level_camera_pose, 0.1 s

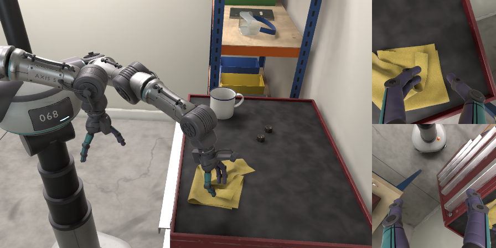R -189 483 586, 0 100 0, 76 0 65, 83, tips 0 -50 96, 8 49 97, -8 49 97. L 79 561 546, 28 94 -17, -47 -2 -88, 35, tips 0 24 96, 8 -23 97, -8 -23 97. Camera 1573, 0 57 82, 100 -1 0
R453621396500600500576500565083t500500500i500500500m500500500 L520640386528594483453498412035t500500500i500500500m500500500

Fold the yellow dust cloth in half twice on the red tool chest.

L524640390533593484447504416036t500501500m500499500
